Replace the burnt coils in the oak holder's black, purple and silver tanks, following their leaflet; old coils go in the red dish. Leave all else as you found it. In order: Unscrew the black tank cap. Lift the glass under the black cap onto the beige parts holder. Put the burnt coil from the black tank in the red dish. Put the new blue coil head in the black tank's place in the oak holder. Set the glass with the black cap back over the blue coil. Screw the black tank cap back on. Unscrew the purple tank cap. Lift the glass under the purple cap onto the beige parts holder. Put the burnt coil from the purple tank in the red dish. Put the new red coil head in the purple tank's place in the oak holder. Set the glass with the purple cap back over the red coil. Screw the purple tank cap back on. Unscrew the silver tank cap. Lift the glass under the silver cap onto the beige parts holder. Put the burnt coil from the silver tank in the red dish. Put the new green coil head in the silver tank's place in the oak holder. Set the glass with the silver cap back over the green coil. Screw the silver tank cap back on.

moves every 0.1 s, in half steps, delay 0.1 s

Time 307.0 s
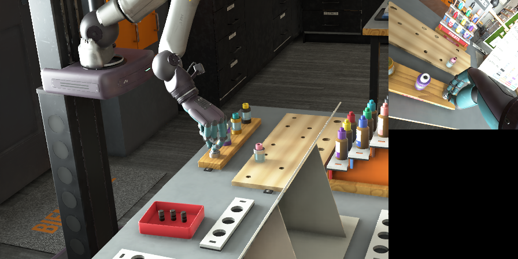C523 R500671633501600503583501444004t515536624i524556625m506553624r490541560l479540554e496567711

Rt500499500i500501500m500501500
R500498500t500497500i500503500m500504500
R508482497500496500500t500495500i500505500m500506500
R523464493500490500500t500483500i500518500m500522501r500500502l500500502
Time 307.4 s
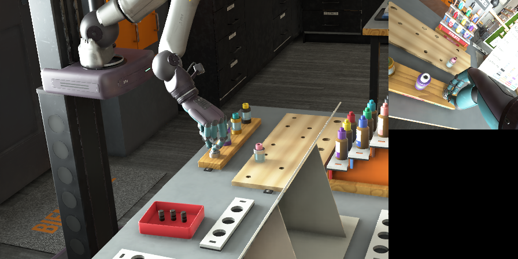C523 R500671633500600503583501444008t515533624i524558625m506555624r490541560l479540554e496567711

R553456484500478500500i500518500m500521501r500500503l500498503
R583460476500464500500m500514500r500501503
R605468470500456500500m500504500r500500502l501499502e505516474
R610474468500454500500r500500502l501500502e510526467
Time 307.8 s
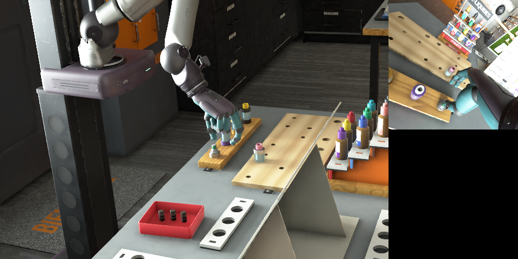C523 R509665631500600503589501455044t515518624i524576625m506577625r490542563l479538557e495564711

R603480471500458500500e513532466
R588486475501466498500r500500502
R563500482501476498500r500499501l500501501
R539510487501484498500r500499501
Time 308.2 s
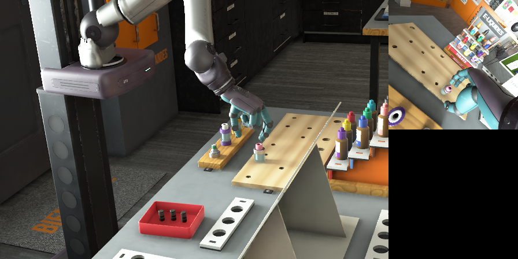C523 R525662626499600503597502476045t515517624i524577625m506577625r490541565l479539559e496569706

R518512495
hold
R500502500
hold
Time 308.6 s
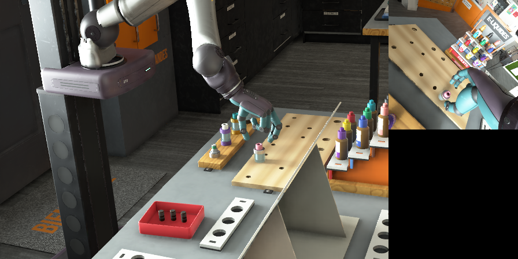C523 R529664625499600503598501481045t515517624i524577625m506577625r490540566l479539559e497571703

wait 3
R498510499
R499522497
R499538497
R499548497
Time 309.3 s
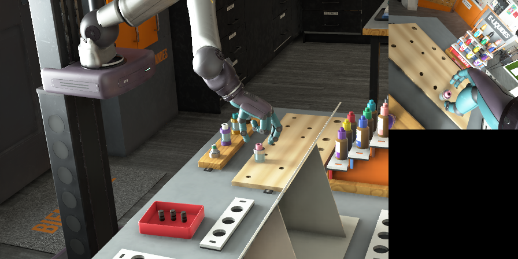C523 R529666625499600503598501481045t515517624i524577625m506577625r490540566l479539559e497572702

R498550499
R498546499
R497534501
R497524501
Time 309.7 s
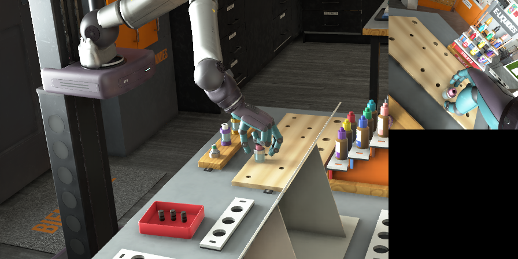C523 R529674624499600503598501481045t515517624i524577625m506577625r490540566l479539559e498576700

R497514501
hold
hold
hold
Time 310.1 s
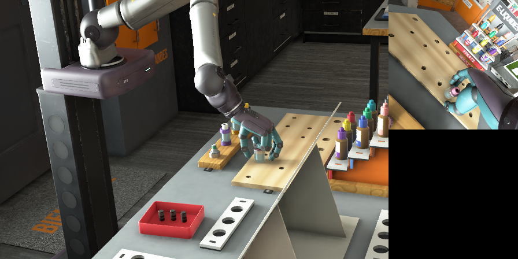C523 R529676624499600503598501481045t515517624i524577625m506577625r490540566l479539559e499578699

Rt500506500i500494500m500494500
Rt500512500i500488500m500488500
Rt500511500i499488500m500488500
Rt500509500i499495500m500495500
Rt500503500i500495500m500495500
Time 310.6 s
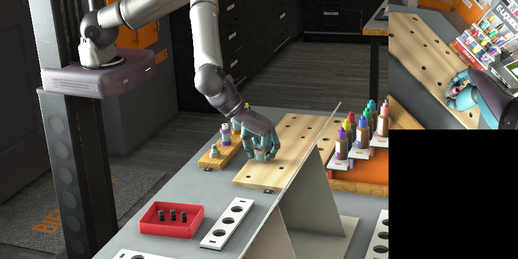C523 R529676624499600503598501481023t515527624i524566626m506565625r490540566l479539559e499578699

Rt500503499i500497499m500497499
Rt501509497i499494498m500494497r500500497l500500498
Rt502516495i499493498m500493497
R496496500i499493498r500500497l501500497
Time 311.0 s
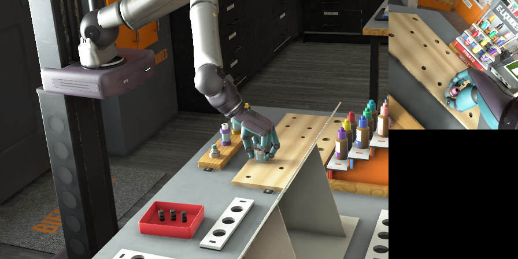C523 R529676624499600503598501481021t515528624i524564625m506563625r490541564l479539558e499578699

R486482502500498500500t501516496i499491498m500492498r500500497
R471466507500496500500m499492497l501501498
R440450517500492500500r500500497l500500498e485460513
R410444526500490500500e479450513
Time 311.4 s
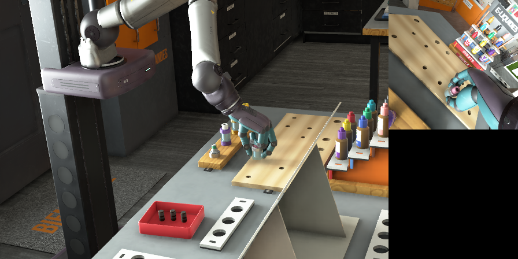C523 R526674625499600503598501482020t516529624i524564626m506563625r490540561l479540555e498576700

R389446534500488500500t501516495r500501497l500500498e475446511
R384452534500486500500
R394462532500488500500r500501498l500501498
R410474526500488500500
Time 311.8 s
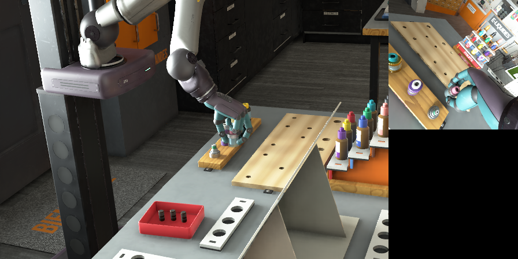C523 R510665630499600502599501488020t516529624i524564626m506563625r490541558l479540553e495568702

R436492520r499501498
R460506511l500501499
R480512506502498501500
hold
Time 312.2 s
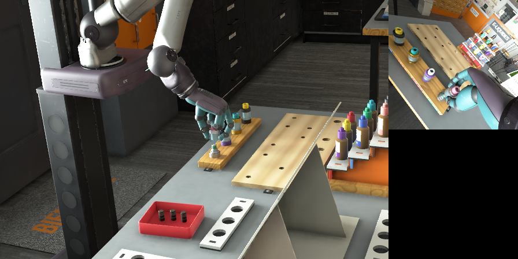C523 R500664633499600502600501492020t516529624i524564626m506563625r490542556l478541551e492564701

hold
hold
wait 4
R499502502
R498504504
